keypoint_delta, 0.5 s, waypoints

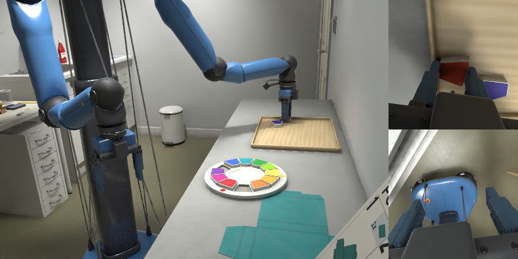R -211 386 767, 0 100 0, -83 0 -55, 94. L 372 443 1410, 0 100 0, -44 0 -90, 40. Camera 474, -2 32 95, 100 6 0

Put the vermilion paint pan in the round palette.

R500500500 L498456496502500506497500495
